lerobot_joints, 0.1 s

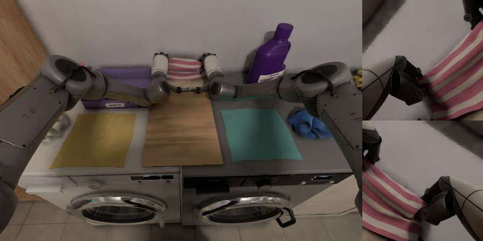R joints 76 33 -112 58 -39 -49 156, 899 -104 86, 82 15 -55, 55 10 83, 0, tips 18 48 132, 24 63 135, 6 60 135, -11 57 131. L joints 81 25 -120 59 -14 -64 136, 902 89 90, 84 15 -52, -54 10 -83, 0, tips 18 -48 132, 26 -63 136, 7 -60 134, -11 -56 131. Torso joints 706. Base. Head 0 49. Camera 132 -2 552, 66 0 -75, 0 -100 0
{"right_j1.pos": 76.4, "right_j2.pos": 33.4, "right_j3.pos": -112.4, "right_j4.pos": 57.6, "right_j5.pos": -38.6, "right_j6.pos": -48.6, "right_j7.pos": 155.7, "right_grip.pos": 0, "right_thumb_x.pos": 18.3, "right_thumb_y.pos": 48.3, "right_thumb_z.pos": 132.2, "right_index_x.pos": 24.3, "right_index_y.pos": 62.8, "right_index_z.pos": 135.3, "right_middle_x.pos": 6.5, "right_middle_y.pos": 60.4, "right_middle_z.pos": 134.6, "right_ring_x.pos": -11.3, "right_ring_y.pos": 57.1, "right_ring_z.pos": 131.5, "left_j1.pos": 80.8, "left_j2.pos": 25.4, "left_j3.pos": -120.2, "left_j4.pos": 59.4, "left_j5.pos": -14.4, "left_j6.pos": -63.7, "left_j7.pos": 135.9, "left_grip.pos": 0, "left_thumb_x.pos": 18.3, "left_thumb_y.pos": -47.7, "left_thumb_z.pos": 132.1, "left_index_x.pos": 26.4, "left_index_y.pos": -62.8, "left_index_z.pos": 135.7, "left_middle_x.pos": 6.8, "left_middle_y.pos": -59.7, "left_middle_z.pos": 133.8, "left_ring_x.pos": -11.2, "left_ring_y.pos": -56.2, "left_ring_z.pos": 131.2, "t1.pos": 705.8, "forward.pos": 0.0, "left.pos": 0.0, "turn_left.pos": 0.0, "pan.pos": 0.0, "tilt.pos": 48.8}

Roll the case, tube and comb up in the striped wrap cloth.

{"right_j1.pos": 76.7, "right_j2.pos": 34.4, "right_j3.pos": -112.2, "right_j4.pos": 60.6, "right_j5.pos": -36.5, "right_j6.pos": -48.1, "right_j7.pos": 153.0, "right_grip.pos": 0, "right_thumb_x.pos": 20.3, "right_thumb_y.pos": 67.4, "right_thumb_z.pos": 123.2, "right_index_x.pos": 22.4, "right_index_y.pos": 48.6, "right_index_z.pos": 129.6, "right_middle_x.pos": 5.9, "right_middle_y.pos": 55.0, "right_middle_z.pos": 132.5, "right_ring_x.pos": -11.3, "right_ring_y.pos": 57.1, "right_ring_z.pos": 131.5, "left_j1.pos": 80.7, "left_j2.pos": 26.3, "left_j3.pos": -119.8, "left_j4.pos": 62.2, "left_j5.pos": -13.5, "left_j6.pos": -64.0, "left_j7.pos": 134.5, "left_grip.pos": 0, "left_thumb_x.pos": 19.2, "left_thumb_y.pos": -65.1, "left_thumb_z.pos": 123.9, "left_index_x.pos": 22.6, "left_index_y.pos": -48.0, "left_index_z.pos": 129.9, "left_middle_x.pos": 6.5, "left_middle_y.pos": -55.4, "left_middle_z.pos": 131.8, "left_ring_x.pos": -11.2, "left_ring_y.pos": -56.7, "left_ring_z.pos": 131.2, "t1.pos": 704.9, "forward.pos": 0.0, "left.pos": 0.1, "turn_left.pos": 0.0, "pan.pos": 0.0, "tilt.pos": 48.8}
